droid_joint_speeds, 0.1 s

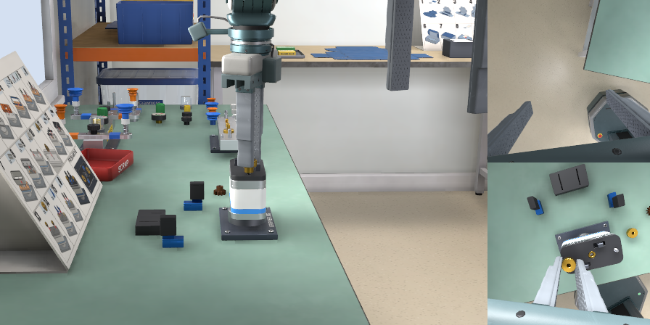R joints 91 18 -96 88 -89 84 -66, 638 -36 131, 0 0 -100, -69 -72 0, 23. L joints 89 52 -64 90 89 -115 37, 622 403 307, 0 0 -100, 0 -100 0, 128. Torso joints 683. Base. Camera 1125 1062 439, -39 -89 -26, -92 40 1

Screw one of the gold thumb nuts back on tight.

[-0.01, -0.01, 0.01, 0.00, -0.01, 0.02, 2.07, 0.85, 0.00, 0.00, 0.00, 0.00, 0.00, 0.00, 0.00, 0.00, 0.000, 0.000, 0.000, 0.00]
